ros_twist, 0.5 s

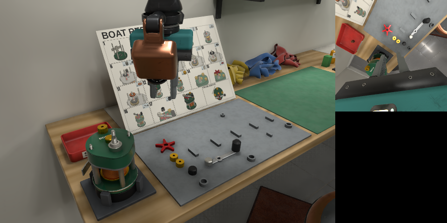R 730 214 187, 0 0 -100, -98 -17 0, 30. Camera 579 667 409, 26 -83 -49, -96 -29 -2

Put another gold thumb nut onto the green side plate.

twist: {linear: {x: -0.022, y: -0.020, z: -0.177}, angular: {x: 0.00, y: 0.00, z: 0.95}}
gripper: {position: 0.030}
